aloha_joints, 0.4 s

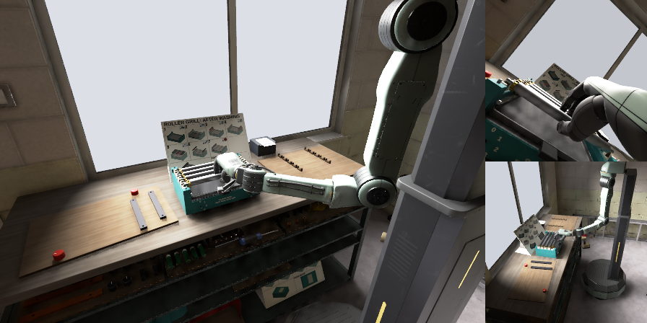R joints -56 -6 99 -71 -54 75, 511 317 131, 64 4 -77, 77 5 64, 16, tips 19 37 149, 30 72 150, 8 73 150, -14 52 67. Torso joints 697. Base. Camera -350 574 633, 83 -34 -44, -38 -92 -1
[-0.975, -0.098, 1.736, -1.234, -0.950, 1.314, 0.14, 0.019, 0.037, 0.149, 0.030, 0.072, 0.150, 0.008, 0.073, 0.150, -0.014, 0.052, 0.067, 0.697, 0.000, 0.000, 0.000]

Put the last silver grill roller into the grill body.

[-0.975, -0.097, 1.705, -1.255, -0.941, 1.350, 0.01, 0.021, 0.054, 0.144, 0.030, 0.065, 0.148, 0.007, 0.066, 0.147, -0.014, 0.052, 0.067, 0.697, 0.000, 0.000, 0.000]
